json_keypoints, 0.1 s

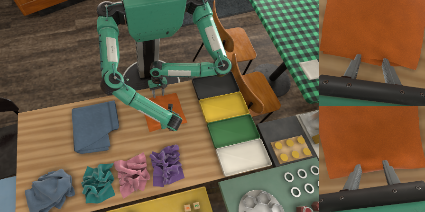R 620 -39 37, -34 -1 -94, -3 100 0, 48. L 420 -45 37, 34 1 -94, 4 -100 0, 48. Base. Camera 1034 -239 1293, -39 13 -91, 25 97 3
{"right": {"points": [660.9, -38.1, 149.5, 621.4, -72.9, 36.5, 619.2, -5.4, 36.7]}, "left": {"points": [379.7, -46.5, 149.9, 421.2, -79.0, 36.9, 418.8, -11.4, 36.9]}, "base": [0.0, 0.0, 0.000]}

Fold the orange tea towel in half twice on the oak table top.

{"right": {"points": [659.9, -38.3, 137.4, 620.4, -73.0, 24.4, 618.2, -5.4, 24.6]}, "left": {"points": [380.8, -47.6, 137.7, 422.2, -80.1, 24.6, 419.9, -12.5, 24.6]}, "base": [-0.1, 0.1, 0.000]}
